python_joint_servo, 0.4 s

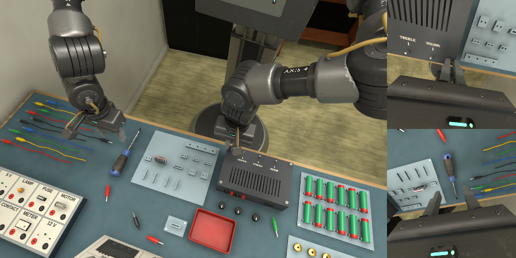R joints 101 14 -122 75 -64 18 -40, 614 -182 148, 0 0 -100, 20 -98 0, 52. L joints 97 13 -124 113 -58 -5 17, 436 129 80, 0 1 -100, 20 -98 -1, 8. Torso joints 777. Base. Camera 777 200 719, -45 -28 -85, -50 86 -2
right.servo_j([1.763, 0.246, -2.133, 1.305, -1.113, 0.309, -0.697])
right.gripper.move(0.052)
left.servo_j([1.700, 0.232, -2.168, 1.971, -1.005, -0.094, 0.304])
left.gripper.move(0.008)
torso.move(0.777)
base.move(0.000, 0.000, 0.000)

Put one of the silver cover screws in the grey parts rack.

left.servo_j([1.723, 0.237, -2.155, 1.992, -1.015, -0.077, 0.319])
left.gripper.move(0.005)
